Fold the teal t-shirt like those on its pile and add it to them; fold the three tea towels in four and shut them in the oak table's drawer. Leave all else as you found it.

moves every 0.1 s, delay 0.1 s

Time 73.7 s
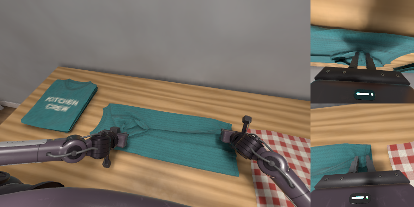C552 R587662332513574566598500481022e614602214 L461662328512578561402500519021e379576267 E512552

R499500499e519478515
Re516479515
Re514480515
Re512482515
R500499499e510483514
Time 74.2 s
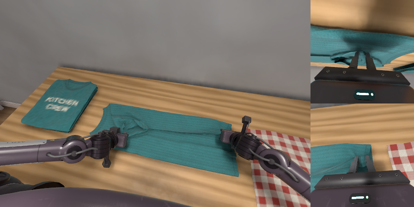C552 R587663332513574566598500481022e623591222 L460663327512578561402500519021e379576267 E512552

Re508484513 L500499499
Re507485513
Re506486513
Re505486513
R500499499500500500512e505486512 L500499499500500500513
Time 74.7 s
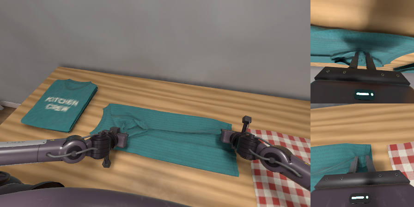C552 R587662332513574566598500481022e626583228 L461662327512578561402500519021e379576267 E512552

R501497496497500501500e503489509 L501497496497500500500
R501494493492500502500 L499494494494500501500
R501489494490500502500 L497489494492500502500
R501485496490500502500 L496485496491500502500
R501483497490500502500 L495483499491500502500
